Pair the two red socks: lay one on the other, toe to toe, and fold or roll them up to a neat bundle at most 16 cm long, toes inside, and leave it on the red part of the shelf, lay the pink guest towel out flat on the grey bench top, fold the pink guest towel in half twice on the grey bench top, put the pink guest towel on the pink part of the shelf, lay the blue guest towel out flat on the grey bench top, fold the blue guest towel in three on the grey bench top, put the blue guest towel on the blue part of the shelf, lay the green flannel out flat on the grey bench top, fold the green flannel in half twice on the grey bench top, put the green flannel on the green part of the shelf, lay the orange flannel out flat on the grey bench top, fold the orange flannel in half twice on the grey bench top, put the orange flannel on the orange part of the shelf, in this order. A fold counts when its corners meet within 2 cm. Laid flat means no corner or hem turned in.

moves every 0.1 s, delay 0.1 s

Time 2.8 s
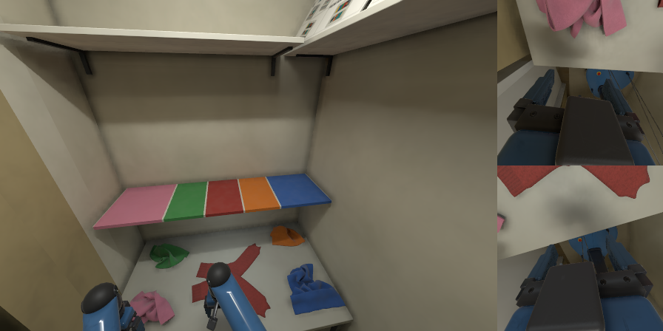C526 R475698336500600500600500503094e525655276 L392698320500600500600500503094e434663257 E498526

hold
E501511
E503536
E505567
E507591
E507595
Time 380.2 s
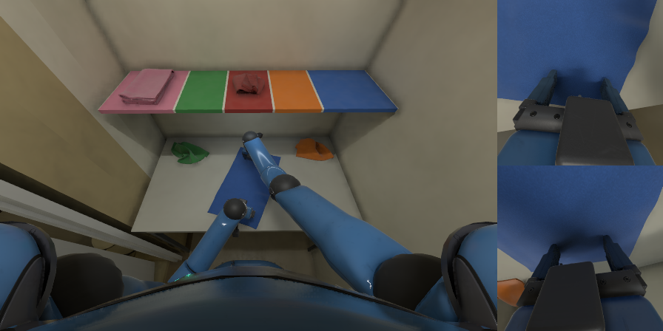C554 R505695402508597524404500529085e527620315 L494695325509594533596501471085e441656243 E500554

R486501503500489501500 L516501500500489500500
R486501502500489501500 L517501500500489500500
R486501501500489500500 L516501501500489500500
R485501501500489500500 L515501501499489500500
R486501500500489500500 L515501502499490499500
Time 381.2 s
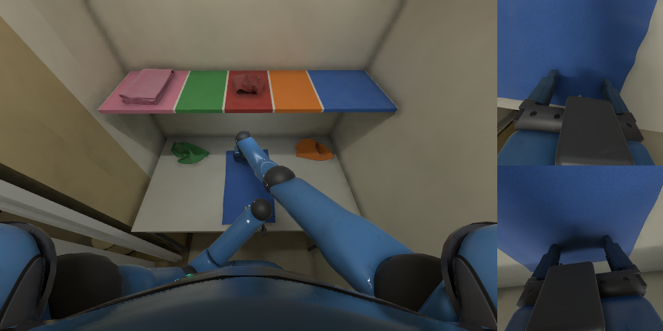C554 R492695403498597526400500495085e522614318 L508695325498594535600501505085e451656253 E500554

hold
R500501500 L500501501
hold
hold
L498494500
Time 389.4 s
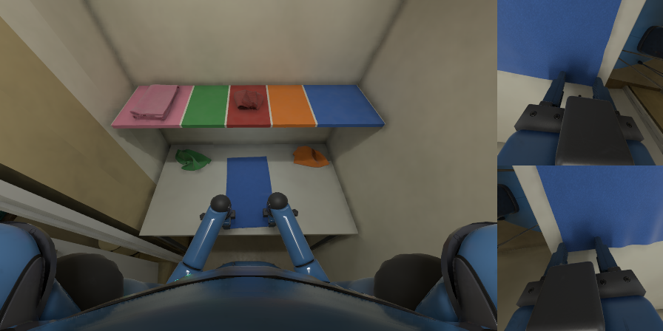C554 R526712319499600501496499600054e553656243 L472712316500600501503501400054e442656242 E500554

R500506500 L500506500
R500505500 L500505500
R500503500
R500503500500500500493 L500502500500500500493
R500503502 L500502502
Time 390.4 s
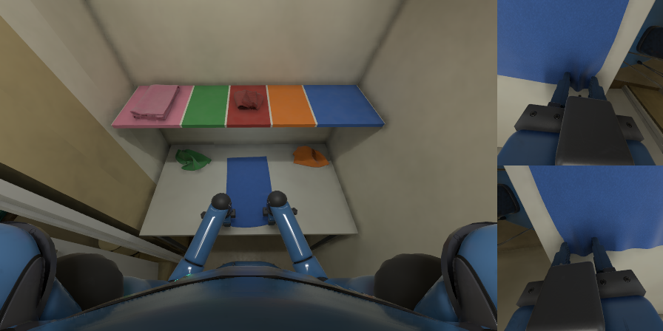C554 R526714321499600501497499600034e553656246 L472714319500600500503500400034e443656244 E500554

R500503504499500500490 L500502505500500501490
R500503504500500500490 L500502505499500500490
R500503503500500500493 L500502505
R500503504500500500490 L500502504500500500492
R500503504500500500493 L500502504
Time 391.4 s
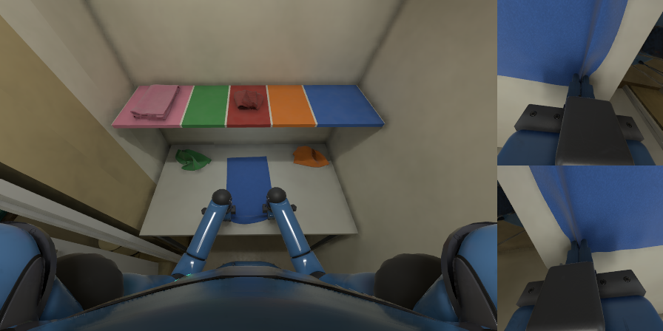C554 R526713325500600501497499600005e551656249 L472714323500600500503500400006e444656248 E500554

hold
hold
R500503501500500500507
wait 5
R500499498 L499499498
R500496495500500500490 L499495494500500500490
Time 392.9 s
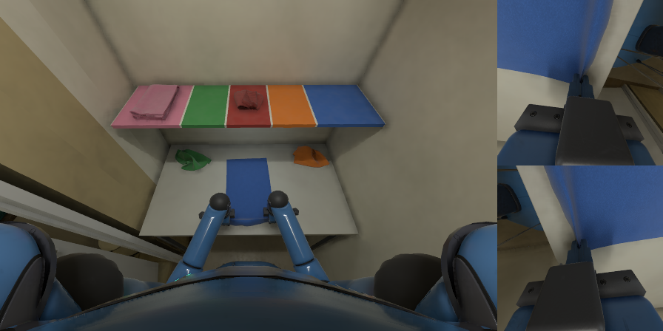C554 R527707317500600503497497600005e554656240 L471707315500600502503502400005e441656240 E500554

R502491481504500500500 L500490481504500500500
R502492480504500500500 L500491480504500500500
R502492479504500500500 L500492480504500500500
R501493479504500500500 L500493480504500500500
R501495480504500500500 L500495480504500500500
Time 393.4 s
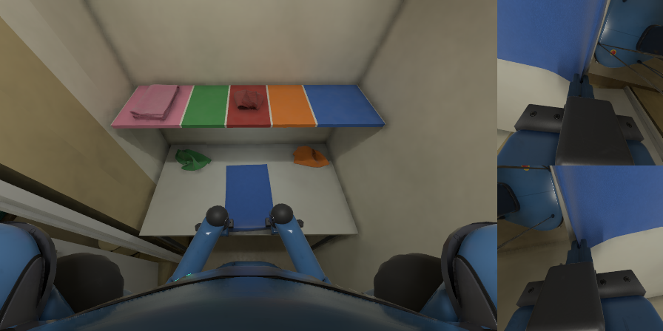C554 R527703305500599510497490599005e561654227 L471702304500599510503510401005e434654228 E500554

R501497484503500500500 L501497483504500500500
R501498489503500500500 L501498488
R501499495 L500499495501500500500
hold
hold
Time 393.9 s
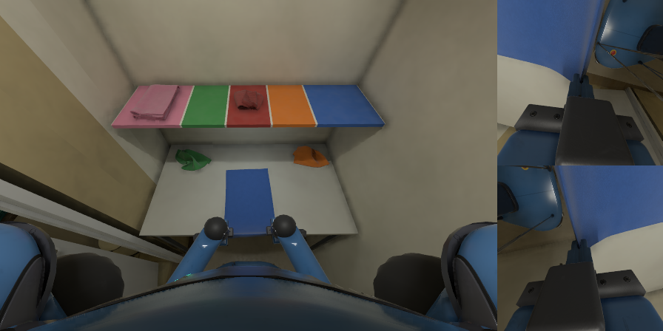C554 R528701300500599514497486599005e565652222 L472701298500599514503514401005e429652223 E500554

R500500500
hold
R500499498 L500499498
R500498493501500500500 L500498492501500500500
R501496488502500501500 L501496488502500500500
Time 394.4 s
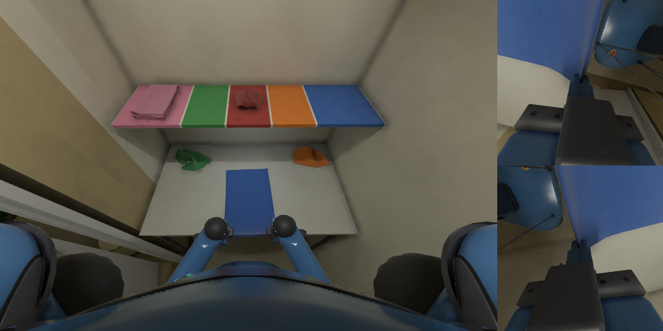C554 R528701299500599515497485599005e566651221 L472701297500599514503514401005e428651222 E500554

R501493487503500501500 L501493487503500501500
R501490491 L501490490
R501486502500500500500 L500486501500500500500
R501485513498500500500 L499483513498500500500
R500487520496500500500 L499486519496500500500
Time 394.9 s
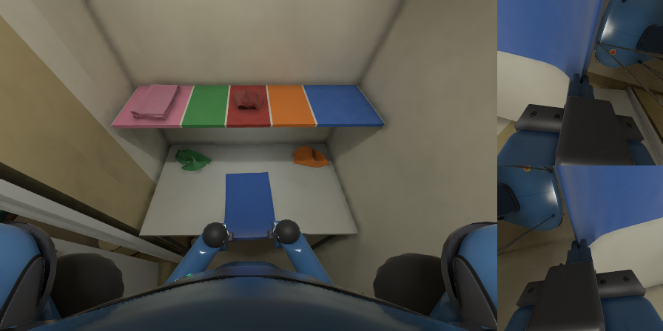C554 R528695298499599516497484599005e567651220 L472695296499599515503515401005e427651223 E500554

R499491522495500499500 L500490522495500500500
R499494523494500499500 L500494523494500500500
R499496522494500499500 L499496522494500500500
R499497522495500500500 L499497521495500500500
R499497521495500500500 L500498520495500500500
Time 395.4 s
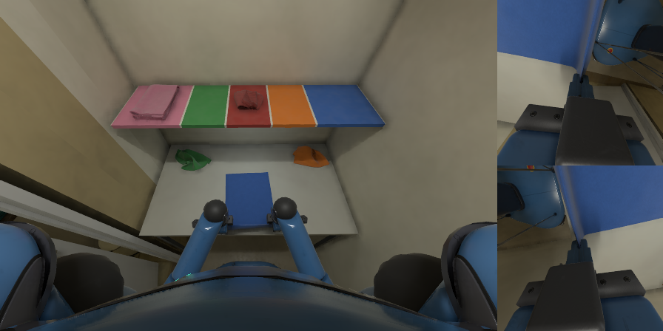C554 R528692310499600505497495600005e557655235 L472691307500600505503505400005e438655235 E500554

R499498517496500500500 L500499517496500500500
R499499513497500500500 L499500513497500500500
R500500507 L499500507
hold
hold
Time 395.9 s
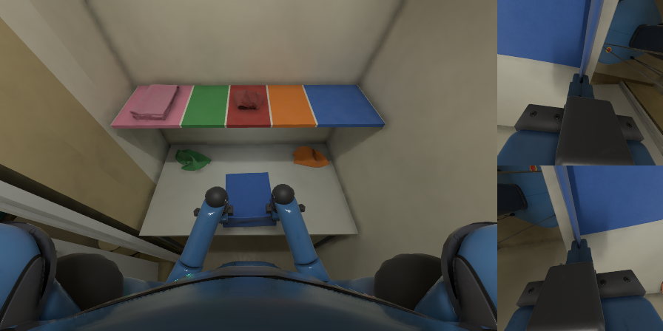C554 R528691316499600501497499600005e553656243 L471691313500600500503500400005e442656242 E500554

hold
hold
hold
R499500501499500500500
hold
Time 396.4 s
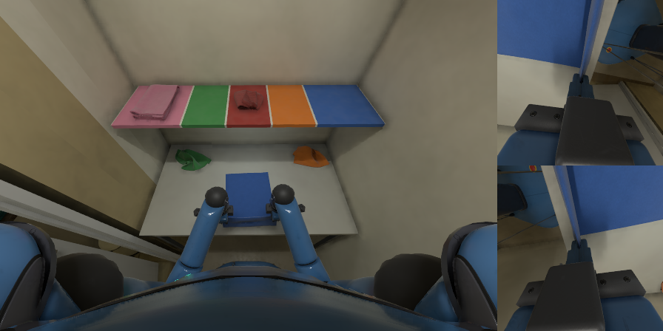C554 R527691316499600501497499600005e553656243 L471691313500600500503500400005e442656242 E500554

R500499500
hold
hold
hold
R500501500e501496498 L500500500499500500500e500496499
Re501491497 Le499491498
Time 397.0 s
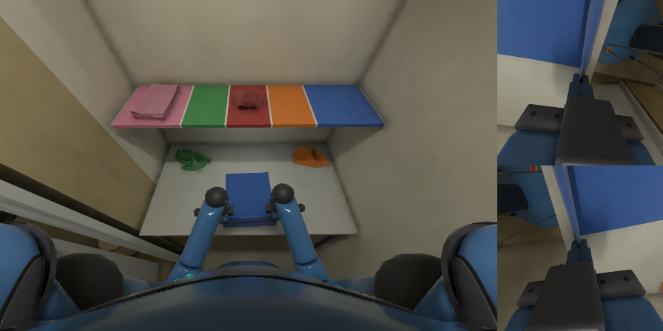C554 R527691316499600500497500600005e553656244 L471691313500600500503500400005e442656242 E500554

Re501487497 Le499487497
Re501486497 Le498486496
Re501488497 Le499487496
R500499500
hold
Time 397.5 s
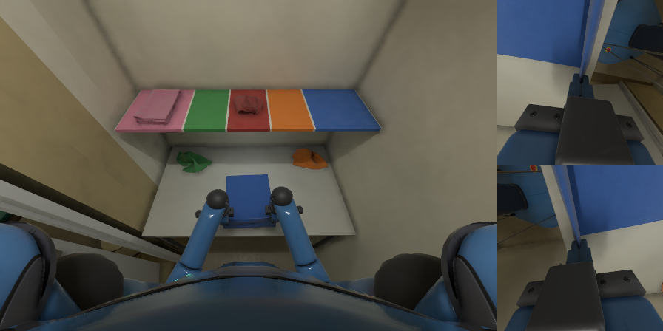C554 R527698316499600500497500600005e554656242 L471698313500600500503500400005e442656241 E500554

hold
hold
R500500500
R500501503499500500500 L500500503499500500500
R500502507498500499500 L499501507498500500500
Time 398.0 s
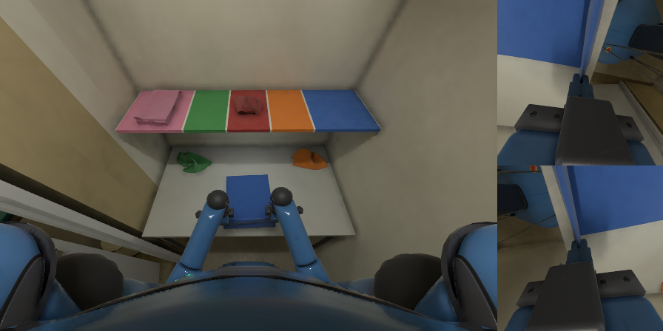C554 R527698316499600500497500600005e553656243 L471698313500600500503500400005e442656242 E500554

R499504510497500499500 L499503511497500500500
R499506513496500500500 L499505515496500500500
R500507515496500500500 L498507517496499500500
R501508516495500499500 L498508516496499500500
R501509516494499499500 L499508515494500500500
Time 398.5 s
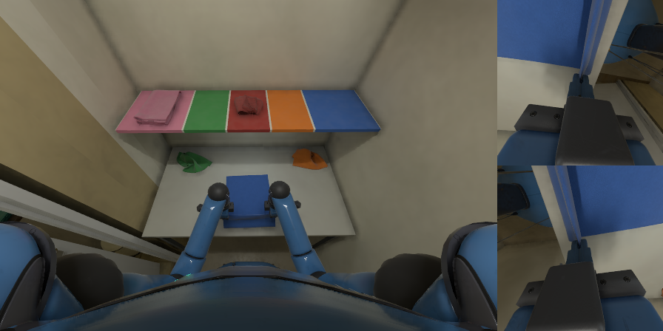C554 R527701323500600494497506600005e550656252 L471701320500600494504494400005e445656251 E500554

R501509516493500499500 L499508515493500500500
R500510516492500499500 L499510516492500500500
R500511516491500500500 L499511516491500500500
R500511516490500500500 L499511515490500500500
R500511515490500499500 L499511513490500500500
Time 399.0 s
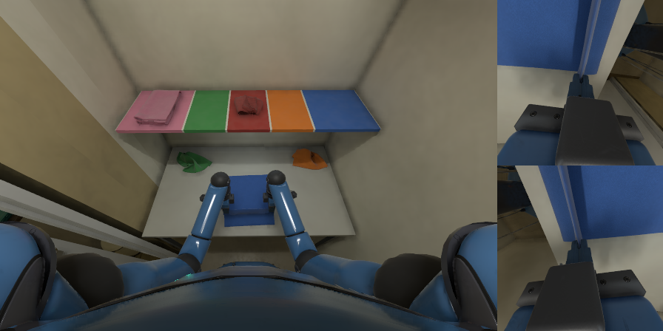C554 R527707332501598479497521598005e546653269 L471706329501598479504479402005e449654266 E500554

R500510512491500499500 L499510511490500500500
R501510510491500500500 L499508509490500500500
R501509509490500500500 L499508508490500500500
R501508508489500499500 L500508508490500500500
R501507507489500499500 L499507508490500499500
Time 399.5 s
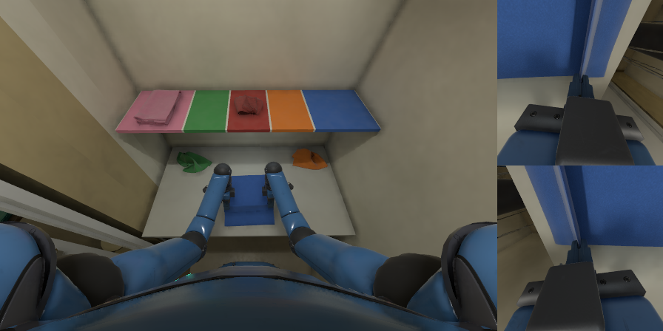C554 R527713338501592460497540592005e543647286 L470712335501592460503460408005e452649282 E500554

R500506507490500499500 L498506507489500499500
R500506506491500499500 L499506505490500500500
R501505503491500499500 L499506503491500500500
R501503501493500500500e496478526 L499504501493500500500
R501502500495500500500 L499502501495500501500
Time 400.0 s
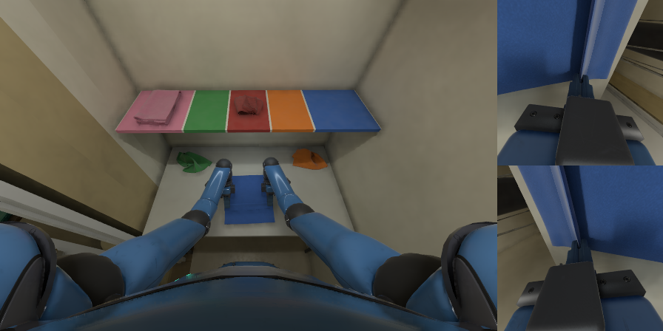C554 R527716340502583444497556583005e541636302 L470715337503583444503444417005e454640297 E500554

R501501500
hold
L499500499500500500500
hold
R501500499500499499514 L499500500500500500514
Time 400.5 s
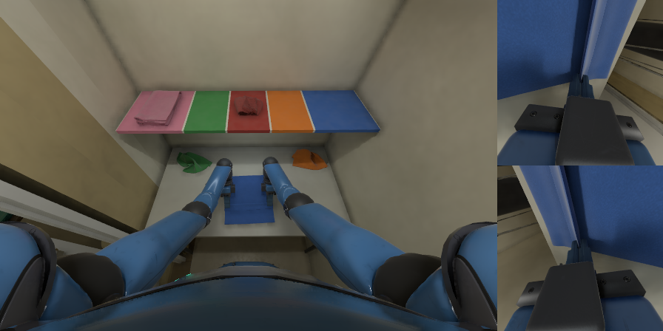C554 R527717341502581442497558581005e540634305 L470716338502581441503441419005e454639300 E500554

R501500498500499499503 L499500498501501501503
R501500496502500500509 L500500496502501501509
R501499495503500500500 L500499495503500501500
R500498494503500500512 L500497494503500500506
R500497495503500500500 L500497494503500500500
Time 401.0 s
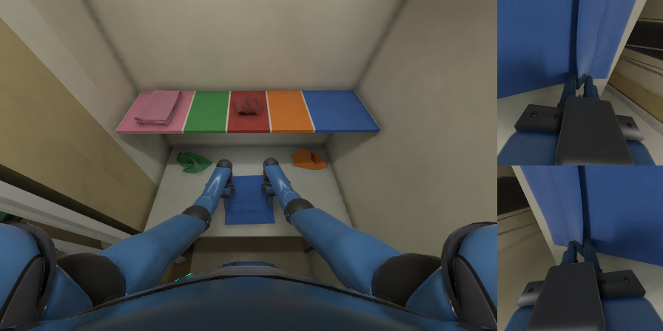C554 R527717339502583444497556583020e541639298 L470716336502583444503444417012e454643294 E500554

R500497494503500500509 L500498495503500500515
R499497495503500500500 L500498495503500500500
R499498496503500500509 L501498495503500500509
R500498496503500500500 L501498495503500500500
R501498495503500500509 L500498496503500500509
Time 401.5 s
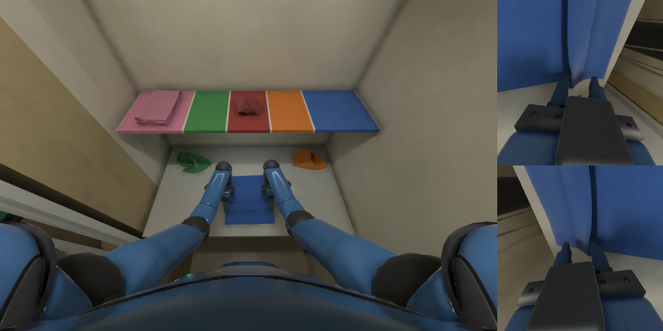C554 R527716337502586449497551586041e543644290 L470715334502586449503449414042e453647287 E500554

R501497495503500500500 L500497496503500500500
R500497495503500500500 L501497495503500500500
R500497497
L500500499
hold
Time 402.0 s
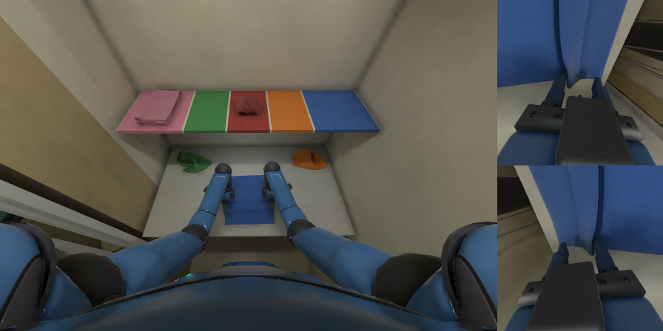C554 R527714335502588453497547588050e543647286 L470714332502588453503453412051e452649283 E500554

hold
R500500500
hold
hold
R500500502 L500500502
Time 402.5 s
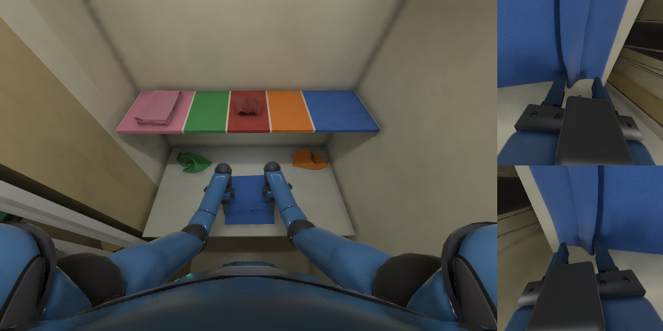C554 R528714335502588453497547588050e543647286 L470714332502588453503453412051e452649283 E500554

R499501505 L500500504501500500500
R499500507501500500500 L499500506
R500500508 L499500507501500500500
R500500508502500500500 L500500509
R500500509 L500500509502500501500
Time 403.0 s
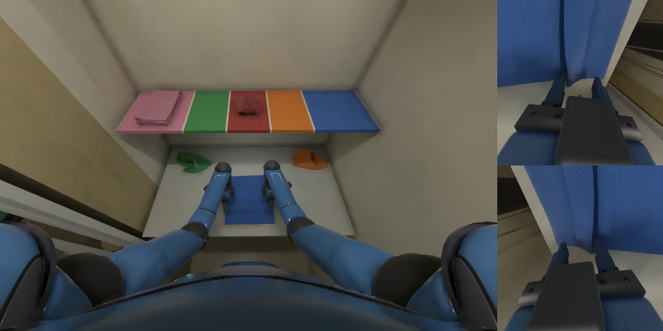C554 R527715338502589454497546589050e543645289 L470714335502589454503454411051e453647286 E500554

R500500509 L500500509
R500500508501500500500 L500500508501500500500
R499500506 L499500507
R499499505501500500500 L499500505501500500500
hold
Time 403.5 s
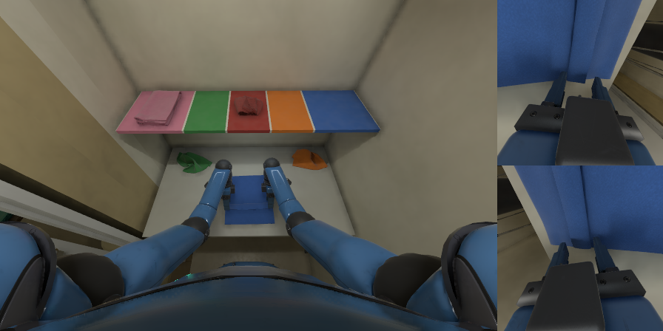C554 R527715342502590456497544590050e542643292 L470714339501590456503456410051e453646289 E500554

hold
hold
hold
R500499501502500500506 L500499501502500500505
R501498502504500500516 L500498503504500500516
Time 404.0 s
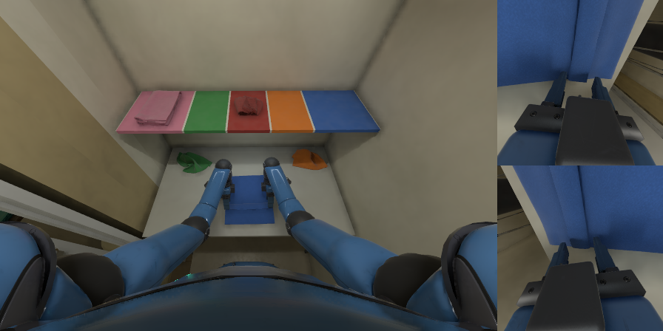C554 R527715343502590456497544590050e542644292 L470714340501590457503456410051e453646288 E500554

R501497502506500501500 L501497503506500500500
R501497503508500501529 L501496504508500500528
R501498502509500500500 L501497503509500500500
R500498502510500500518 L501498503510500501523
R500499502510500500500 L501499502510500501500
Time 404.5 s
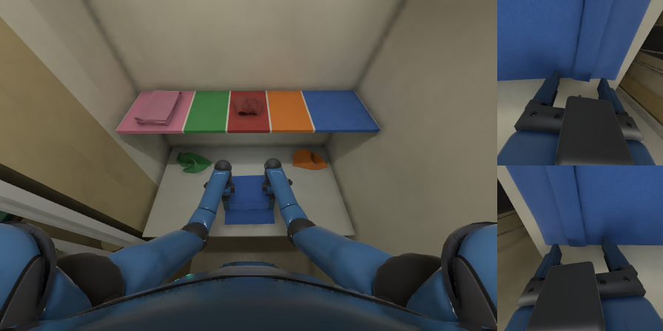C554 R528713344501595469497531595085e544648284 L470713342501595469503469405085e452649281 E500554

R500501501510500500500 L500500502510500500500
R500506500510500501500 L500505500510500500500
R500510500509500501500 L499510498509500500500
R501512500508500500500 L499513498508500501500
R500512500507500500500 L500512499507500501500
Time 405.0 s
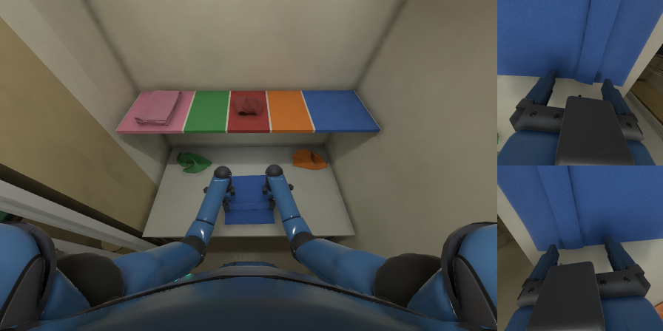C554 R528716345501599487497513599090e546652274 L470716342500599487504487401090e450653271 E500554

R500510499 L501510500504500500500
R500506499502500500500 L500507500
L500504500501500500500
R500502500500500500491 L500501500501500500491
R500502501 L500500502499500500500
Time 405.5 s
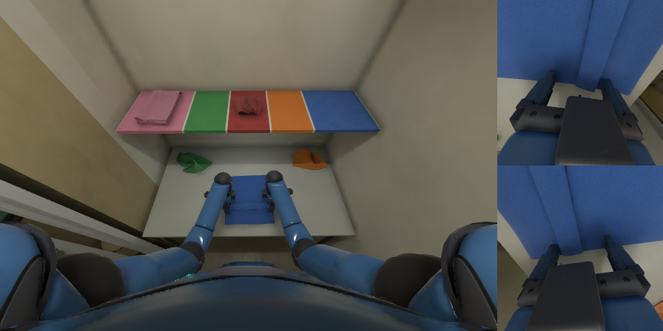C554 R528720345501600493497507600090e546653272 L470720342500600493504493400090e450653269 E500554

R500501503498500500490 L500500504498500500490
R500501505 L500500506
R500502506498500500500 L500501506499500500500
R500502505497500500490 L500501506498500500490
R500502505496500500490 L500500506497500500490
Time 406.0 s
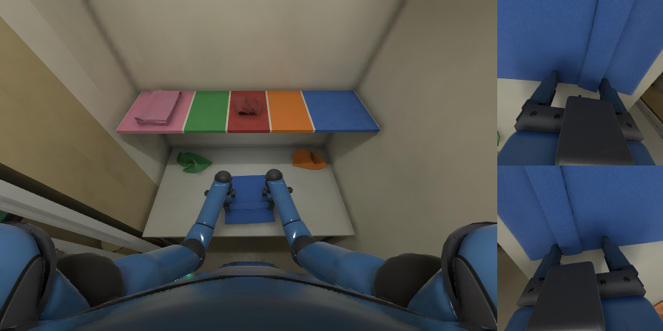C554 R527720347501600492497508600073e545651276 L470720344500600491504491400074e451652273 E500554

R500501504496500500490 L500501505497500500490
R501502505496500500490 L500501505497500500490
R501502504495500500490 L500501505495500500490
R500502505494500500490 L500501506495500499490
R500502504493500499490 L500501505494500499490
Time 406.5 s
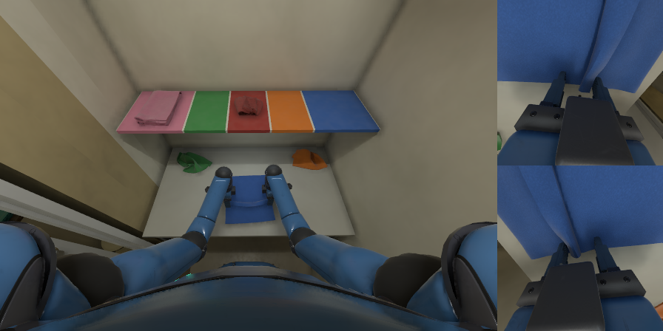C554 R528720350501599485497515599048e544649283 L470719348500599485504485401049e452650281 E500554

R500503504493500499490 L499502506493500500490
R500502504492500500490 L499502506492500500490
R500502504492500500500 L500502504493500500491
R500502502 L500501502
R500503501 L500502501498500500500
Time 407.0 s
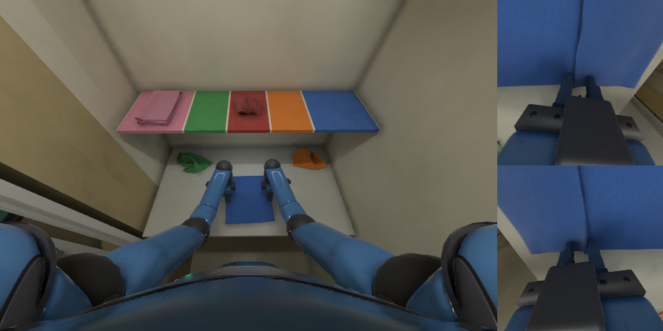C554 R527719352501596474497526596029e543644292 L470719350501596474504474404029e453646290 E500554

hold
R500503500
hold
hold
hold
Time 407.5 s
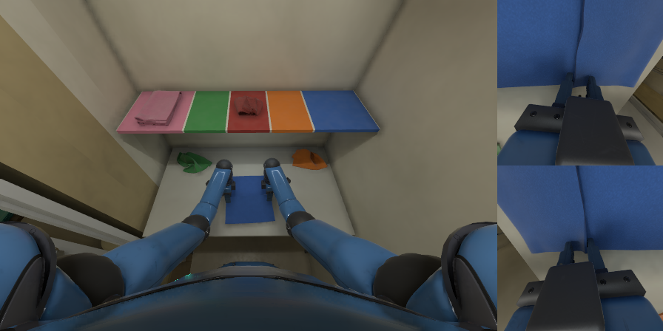C554 R527719353501596473497527596028e542644293 L470719350501596473504473404029e453645290 E500554

hold
R500501499497500500503 L500500500498500500503
R500499499495500500496 L500498499496500500495
R500500499494500500500 L499498499494500499500
R500499499494500500491 L499498499494500499490
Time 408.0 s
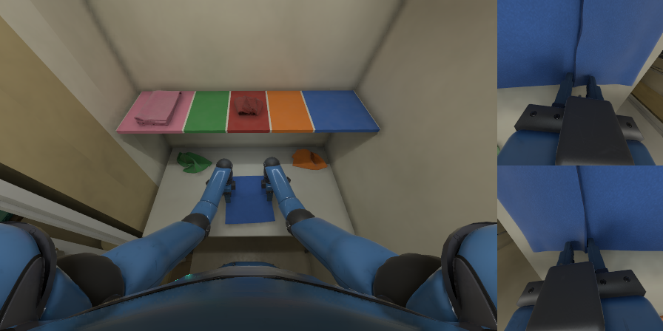C554 R527719352501595468497532595028e542642295 L470718349501595468503468405031e454644292 E500554

R500499498493500500500 L500499499494500500500
R500499498493500500495 L500499498494500500485
R500499498494500500500 L500499498494500500500
R500499498495500500494 L500499498494500500494
R500500499495500500500 L500499499495500500500
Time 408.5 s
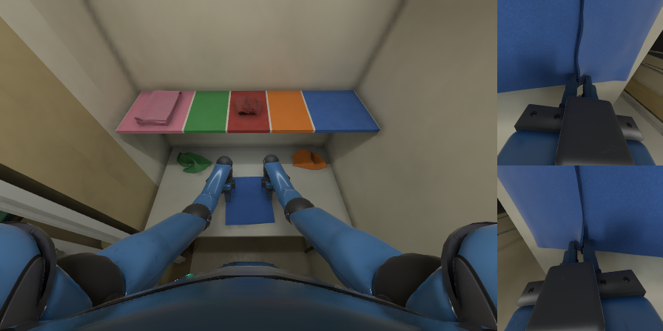C554 R527718351502591458497542591009e541636303 L470718348501590457503457410008e455639299 E500554

R500500499495500499495 L500499499496500500495
R500500500496500499500 L500500499497500500500
R500500499497500500500 L500500499497500500500
hold
R501500500
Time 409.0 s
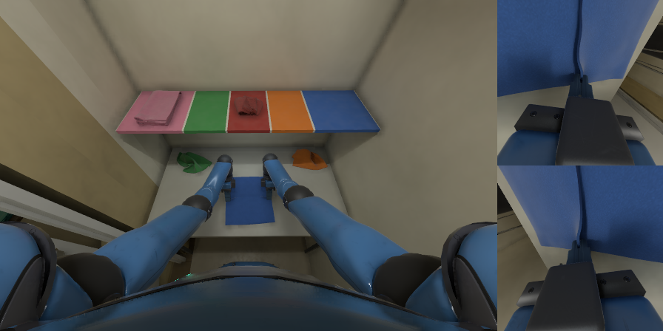C554 R527719350502587452497548587003e540630309 L470718348501588452503452413003e455636304 E500554

R501500500500500500490
R500500500
L500500500
hold
hold
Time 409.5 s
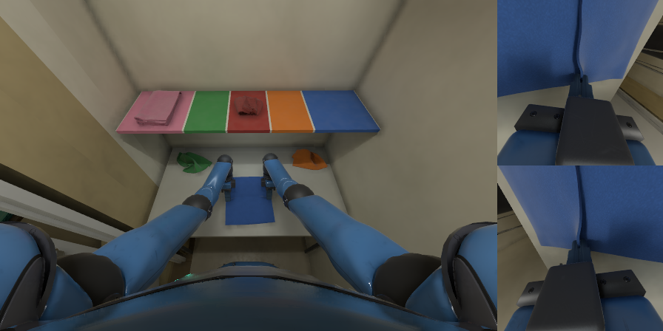C554 R527719351502587452497548587003e540629310 L470718348501588452503452412003e455635304 E500554

hold
R500497498502500500500 L500497499501500500500
R500493496504500500500 L500494498503500500500
R501490493505500500500 L500491495506500500500
R501488491506500500500 L500488493507500500500
R501488489507500500500 L501487492507500500500
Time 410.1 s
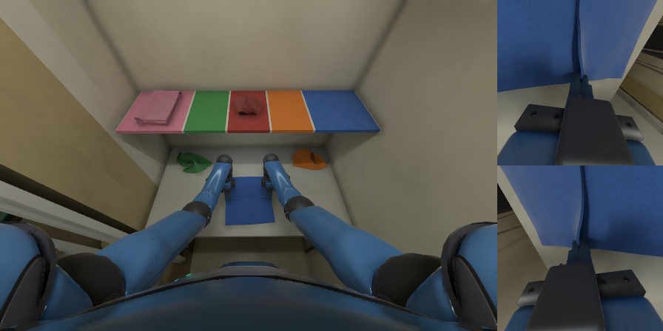C554 R528716349502590457497543590003e542640297 L470715347501591458503458409003e454642294 E500554

R500487488508500501500 L501487491507500500500
R500487486507500501500 L501487489507500500500
R500487484507500500500 L501487487507500500500
R500488485507500500500 L500489488507500501500
R500491488506500500500 L500492490506500501500
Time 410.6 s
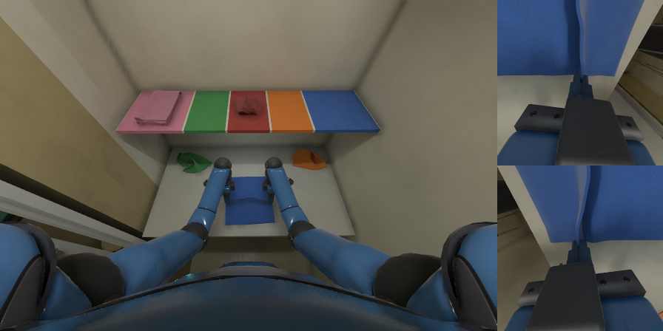C554 R528709342501596471497529596003e545650279 L470708341501596471503471404003e452650279 E500554

R499500496501500500500 L500500497501500500500
R499509503495500500500 L500508504495500500500
R500514509492500500500 L500514509492500499500
R500516510491500500500 L500517510491500499500
R500515508491500500500 L500516507491500500500
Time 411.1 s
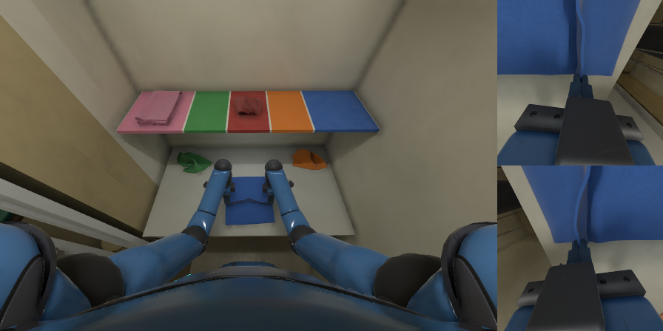C554 R528712342501594466497534594003e543647286 L470711342501594466503466406003e453647286 E500554

R501512504491500500500 L500513504491500500500
R501509502493500499500 L499509501493500500500
R500506502495500499500 L499506501495500500500
R499503501 L500505500
R500502501
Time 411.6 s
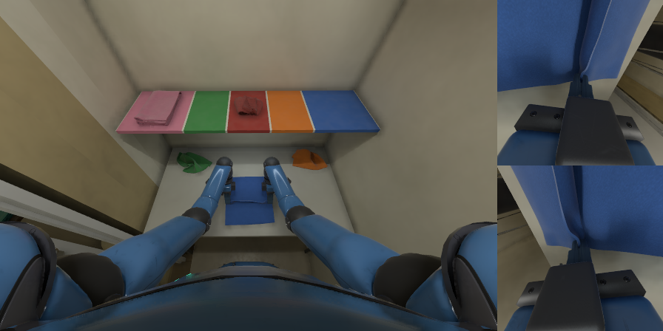C554 R528717344502588453497547588003e542640298 L470716345501588453503453412003e454641297 E500554

hold
L500499500
hold
hold
hold
